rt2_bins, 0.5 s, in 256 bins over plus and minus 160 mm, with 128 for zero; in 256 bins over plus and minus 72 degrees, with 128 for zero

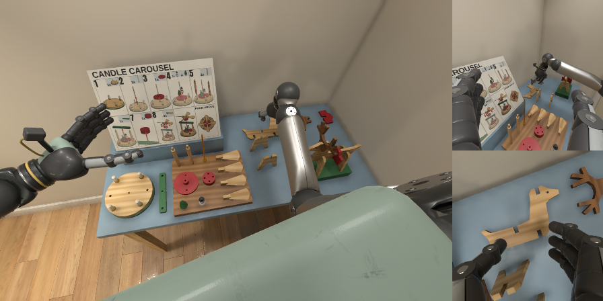R 604 -438 116, 34 -16 -93, -45 -89 -1, 61, tips 0 -40 145, 23 39 146, 0 39 147, -23 39 147. L 478 98 413, 36 -93 -7, -93 -36 -5, 126, tips 0 76 145, 23 -74 147, 0 -74 147, -23 -74 147. Base. Camera 121 -25 778, 51 -21 -83, -37 -93 0

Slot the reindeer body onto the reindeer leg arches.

0 154 97 90 142 157 130 130 128 128 128 128 128 128 128 128 128 128 128 128 128 127 128 128 128 128 0 128 128 128 128 128 128 128 128 128 128 128 128 128 128 128
